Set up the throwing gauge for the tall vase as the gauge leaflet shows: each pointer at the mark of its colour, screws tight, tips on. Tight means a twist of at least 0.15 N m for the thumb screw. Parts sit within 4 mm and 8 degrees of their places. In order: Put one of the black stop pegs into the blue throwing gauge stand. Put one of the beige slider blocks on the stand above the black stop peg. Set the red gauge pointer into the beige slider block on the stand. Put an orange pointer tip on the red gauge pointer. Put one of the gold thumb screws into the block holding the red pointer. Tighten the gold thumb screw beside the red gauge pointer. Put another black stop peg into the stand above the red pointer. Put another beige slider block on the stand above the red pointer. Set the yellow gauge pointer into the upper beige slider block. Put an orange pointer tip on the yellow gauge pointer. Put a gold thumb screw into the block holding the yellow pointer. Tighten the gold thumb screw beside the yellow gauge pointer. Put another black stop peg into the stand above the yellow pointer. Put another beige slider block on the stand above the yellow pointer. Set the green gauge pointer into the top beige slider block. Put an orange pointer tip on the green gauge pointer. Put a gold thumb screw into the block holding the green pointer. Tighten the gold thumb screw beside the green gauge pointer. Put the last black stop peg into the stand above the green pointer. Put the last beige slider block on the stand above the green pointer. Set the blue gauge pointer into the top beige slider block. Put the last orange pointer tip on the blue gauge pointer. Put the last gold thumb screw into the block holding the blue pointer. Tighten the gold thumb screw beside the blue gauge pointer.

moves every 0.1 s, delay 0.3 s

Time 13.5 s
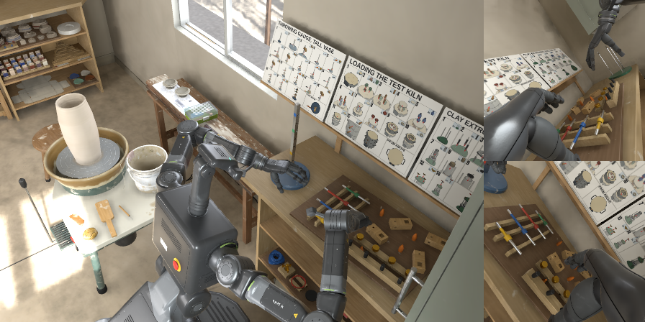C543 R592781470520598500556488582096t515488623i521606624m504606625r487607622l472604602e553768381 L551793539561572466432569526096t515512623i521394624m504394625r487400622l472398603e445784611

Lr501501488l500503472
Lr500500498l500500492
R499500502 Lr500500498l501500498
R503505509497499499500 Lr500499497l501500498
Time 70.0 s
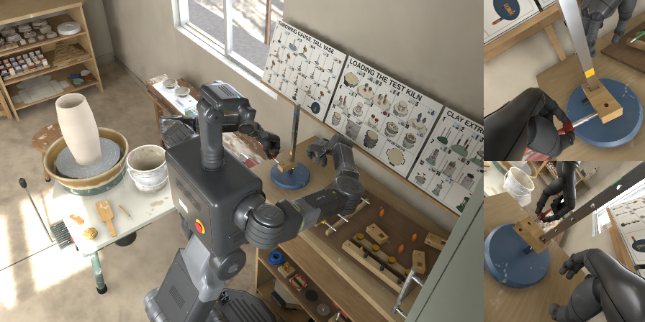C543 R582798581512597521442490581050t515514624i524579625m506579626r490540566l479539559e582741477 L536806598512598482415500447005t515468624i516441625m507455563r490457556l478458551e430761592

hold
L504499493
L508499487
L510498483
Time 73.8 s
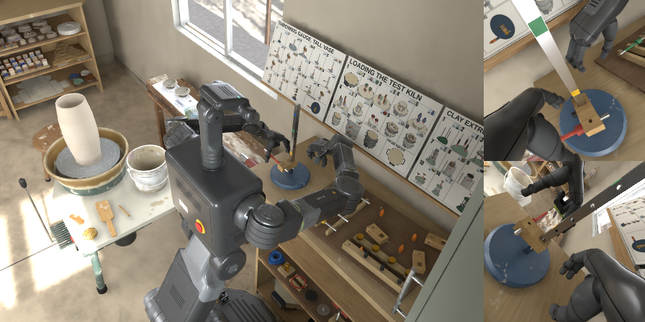C543 R582798581512597521442490581050t515514624i524579626m506579626r490540566l479539559e582741477 L541799591511598482416500447096t515512623i523397625m506396626r490460566l478461560e436763592

hold
R505494487500498500500 L489490501502505500500t500490501i500505500m500505500
R511490475500495499500 L477482502504510501500t500485501i500510500m500511500
R517485463501492498500 L469481493505513502500t500485501i500509500m500512500
R519483456501491498500 L468486480506515504500t499488500i501505498m500512500
R522481452501490498500e520493459 L480491469507517506500t499487500i501507499m501512500
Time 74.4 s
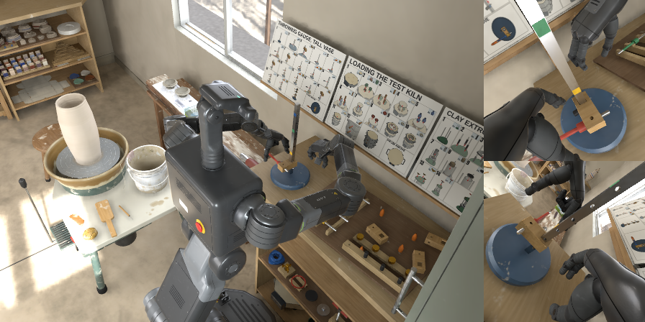C543 R583797579512597521441490580050t515514624i524579625m506579626r490540566l479539559e583741476 L538796592510598484413501450092t515506624i523401627m506397625r490460566l478461560e435762593

R523481451501489498500e517492460 L496495462507517506500t500487500i500511500m501512500
R524482451501489498500e514493461 L512497459508517506500t500488500i500512500m500512500
R523482452501490498500e511495461 L521497458509517505500t500490500i500512500m500512500
R522481453501490498500e509494464 L529496458510517504500t500492500i500512500m500512500
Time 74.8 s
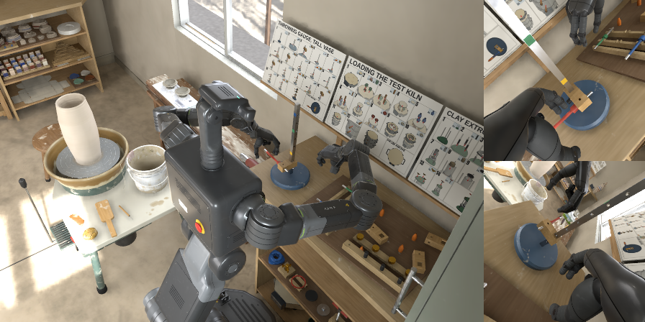C543 R591790561513596524430491571050t515514624i524579625m506579626r490540566l479539559e592739460 L527792584502600492404499470061t515489624i524412625m506414625r490460566l478461560e425752595

R522481452501489498500e507493465 L535495458510517503500t501500500i500501500m500501500
R522481451501489498500e505493467 L539492460510517501500t501494499i500504500m500503499r500500498l501500498
R523481451501490498500e503493467 L542491462509517500500t500498500i500504500m500503500r500499500l501500500
R522481452501490498500e502493471 L544490464509516500500t500496499i500504499m500504499
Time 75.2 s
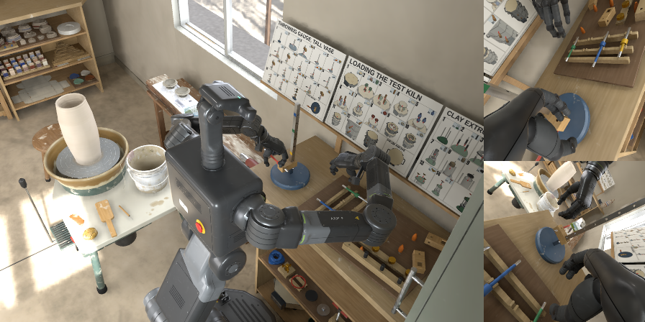C543 R599784544513595528422493562050t515514624i524579625m506579626r490540566l479539559e596737444 L534791569495600503401496491036t515477625i524426626m507428626r490460566l478461560e442761595

R522481452501489498500e501492473 L546490466509515499500t499500500i500502500m500501500r500500501l500500501
R522481452501489498500e500492475 L547488470509515498500t500498500i500502500m500501500
R523481452501489498500e499492477 L547487473508515497500t500493499i499504500m500503500r500500498l500500498
R522481452501489499500e498492479 L548485474507514497500t500499500i500501500m500501500r499500500l500501500
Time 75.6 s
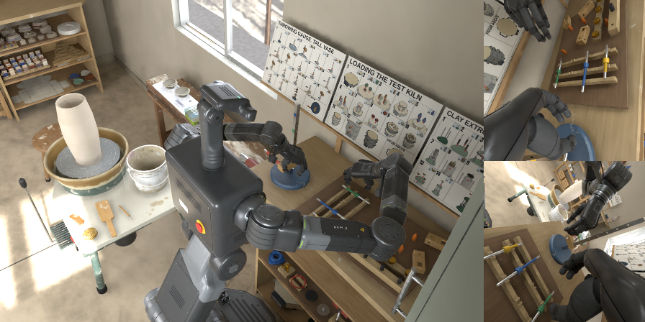C543 R610775522511594532412494548050t515514624i524579625m506579626r490540566l479539559e598734429 L554787552497598520402494517028t515474624i524431625m506431625r490459566l479461560e468766590

R521481453502490499500e498493481 L548485476507514496500t500503500i500499500m500499500r500500501l500500501
R521482455502490498500e498493484 L548484479506513495500t500505501r500500501l500500501
R520483457501490498500e498493488 L548483482506513495500
R516485464501492499500e500492493 L549481484506513495500
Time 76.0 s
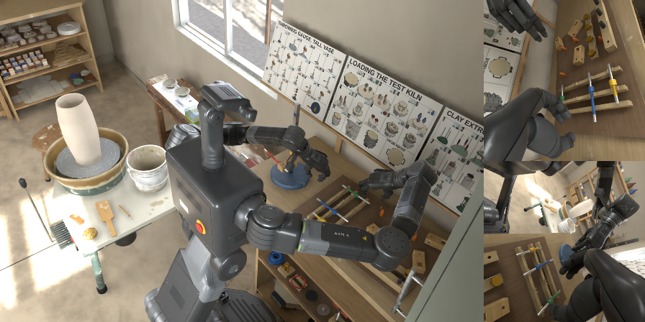C543 R619768502509593536406496534050t515514624i524579625m506579626r490540566l479539559e597731419 L574782541505595530407493536023t515470624i523433625m506433625r490460565l479461559e491762583

R512488473501494499500 L549480485505513495500
R506493485 L549479487504512494500
L549478489504512494500
L547478492503512494500
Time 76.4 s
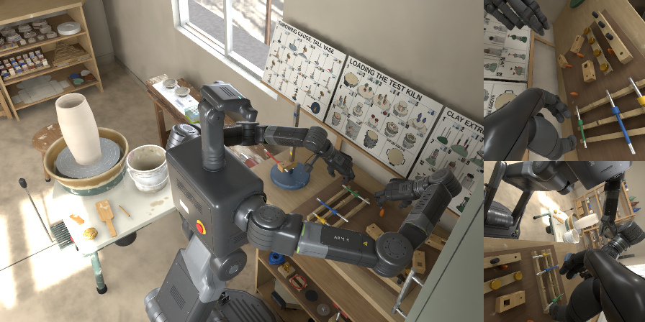C543 R626762486506592539402497522050t515514624i524579625m506579626r490540566l479539559e596728412 L595776533516591537415494552028t515475624i524432625m506431625r490460566l479461560e506755574

L544478493503511494500e523466481
L536481495502509494500e518466486
L527484498501506495500e513472488
L514491500500503497500e506487492
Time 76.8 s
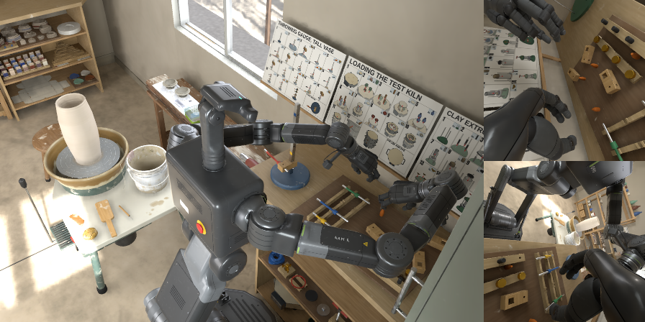C543 R628761484506592539402498520050t515514624i524579625m506579626r490540566l479539559e596727411 L616767528529588538425496566028t515475624i524432625m506431625r490460566l479461560e518746564

L504496501500501498500e502495497
L499499501
hold
hold
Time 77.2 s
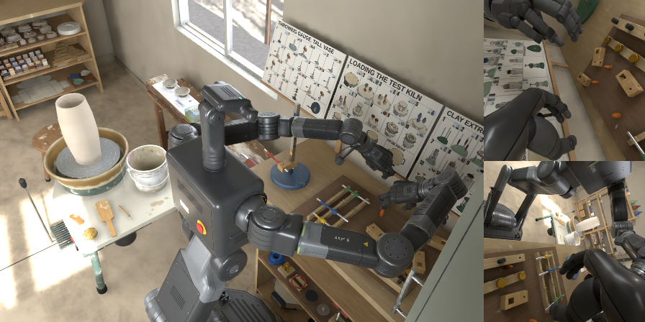C543 R628761484506592539402498520050t515514624i524579626m506579626r490540566l479539559e596727411 L626762527536586538430498571028t515475624i524432625m506431625r490460566l479461560e524734559

hold
hold
R498498501 L497499501
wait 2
L498498501
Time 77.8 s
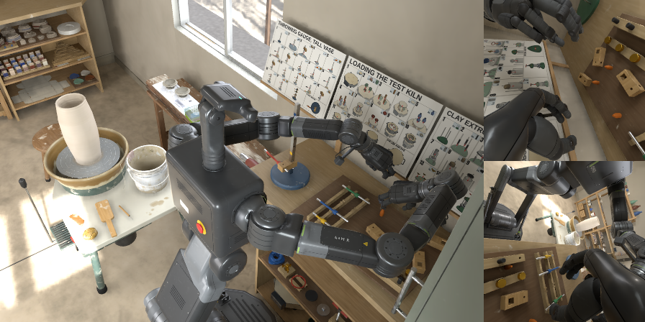C543 R628761484506592539402498520050t515514624i524579625m506579626r490540566l479539559e596727411 L627762527536585537430499571028t515475624i524432625m506431625r490460566l479461560e524734559

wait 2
R498500500 L498500500
R498505500e500516504 L498505500e502511496
R498511500e501529507 L498512500e502522494
R498519500e501537508 L498519500e502528494
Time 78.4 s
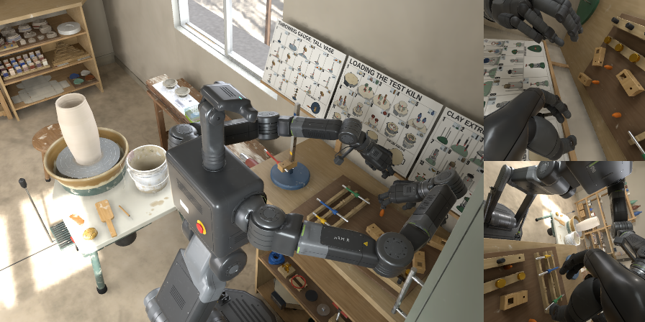C543 R628761484506592539402498520050t515514624i524579626m506579626r490540566l479539559e596727412 L626762527536585537430499571028t515475624i524432625m506431625r490460566l479461560e524734560

R499523500e500537507 L499523500e502530495
R498524501e501535506 L499523501e502529496
R498522501e501531505 L498522500e502528497
R498518501e501527505 L498518501500500500500e503524498
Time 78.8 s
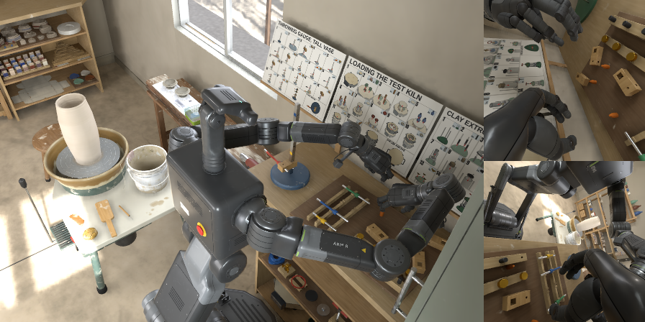C543 R628766484506592539402497520050t515514624i524579625m506579626r490540566l479539559e596736413 L626767527536585537430499571028t515475624i524432625m506431625r490460566l479461560e524742559

R498517500500499500500e502526505 L498518500e503523498
R498517500e502526505 L499517500e504523499
R499519500e502528504 L499519500e504525499
R499520500e502530504 L499520501e503526500
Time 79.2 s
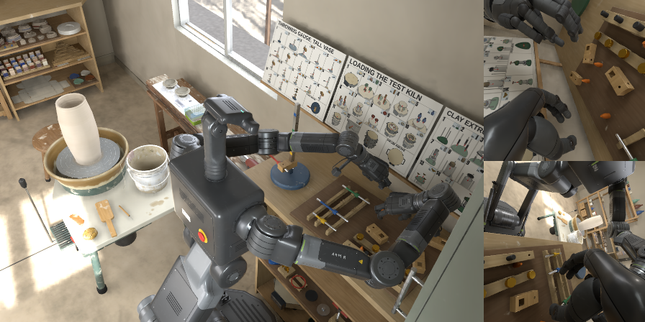C543 R628775484506592539402498520050t515514624i524579625m506579626r490540566l479539559e596750415 L626777528536585537430499571028t515475624i524432625m506431625r490460566l479461560e524753558

R499521500e502530504 L498522500e503527500
R498519501499500500500e502528503 L498519500e504525500
R498519501e503528503 L498519500e504526500
R499520501e503529503 L499519501e505527500
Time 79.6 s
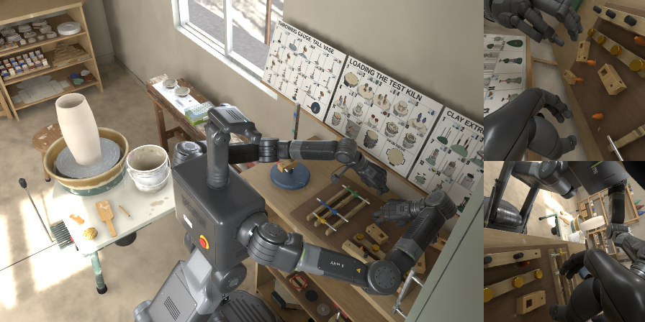C543 R628784484505592539402497519050t515514624i524579626m506579626r490540566l479539559e597762416 L626786528536586537430499571028t515475624i524432625m506431625r490460566l479461560e525764558

R499521500e502532503 L499521501e505528500
R498521500e502532503 L499520500e505528501
R498519500e503532504 L498519499e505528501
R498515500e503531505 L498515500e506527501
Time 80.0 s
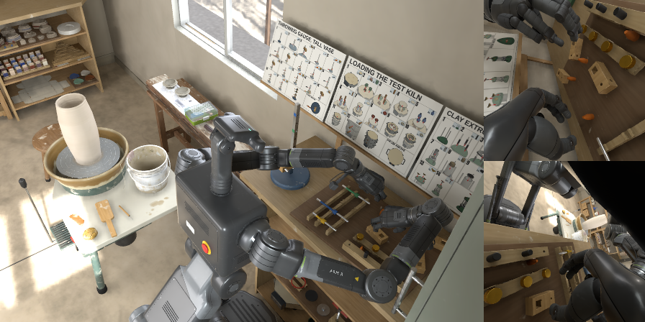C543 R628791484505592539402497520050t515514624i524579625m506579626r490540566l479539559e598773417 L626793528536585537430499571028t515475624i524432625m506431625r490460566l479461560e526775559

R498510500e504526504 L498509500e507522501
R498503500e502514502 L498502500e505512499
hold
R498497499501500499500
